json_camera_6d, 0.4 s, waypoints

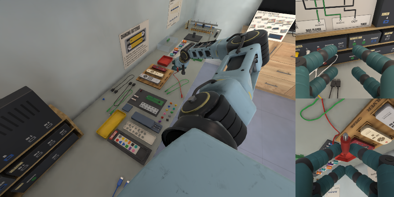R 210 -221 851, -2 10 99, -100 3 -3, 7, tips 18 -11 131, 19 13 131, -19 7 131, -19 -6 130. L -473 450 156, -66 -31 68, 72 -52 46, 20, tips 19 18 131, 19 -18 131, -19 -18 131, -19 19 131. Base. Head -54 49. Camera 1504, 0 -66 -75
{"right": {"position": [0.210, -0.221, 0.851], "rotation": [0.029, 0.994, -0.103, -0.999, 0.027, -0.027], "gripper": 0.007, "thumb": [0.018, -0.011, 0.131], "index": [0.019, 0.013, 0.131], "middle": [-0.019, 0.007, 0.131], "ring": [-0.019, -0.006, 0.130]}, "left": {"position": [-0.473, 0.450, 0.156], "rotation": [-0.215, -0.795, -0.567, 0.716, -0.523, 0.462], "gripper": 0.020, "thumb": [0.019, 0.018, 0.131], "index": [0.019, -0.018, 0.131], "middle": [-0.019, -0.018, 0.131], "ring": [-0.019, 0.019, 0.131]}, "base": [0.000, 0.000, 0.000], "head": [-0.948, 0.850]}

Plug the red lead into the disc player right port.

{"right": {"position": [0.234, -0.287, 0.825], "rotation": [0.008, 0.994, -0.106, -1.000, 0.007, -0.010], "gripper": 0.000, "thumb": [0.018, -0.005, 0.128], "index": [0.019, 0.005, 0.128], "middle": [-0.019, 0.001, 0.128], "ring": [-0.019, 0.000, 0.127]}, "left": {"position": [-0.474, 0.451, 0.156], "rotation": [-0.219, -0.791, -0.572, 0.705, -0.533, 0.467], "gripper": 0.019, "thumb": [0.019, 0.018, 0.131], "index": [0.019, -0.018, 0.131], "middle": [-0.019, -0.018, 0.131], "ring": [-0.019, 0.019, 0.131]}, "base": [0.001, 0.000, 0.000], "head": [-0.947, 0.850]}
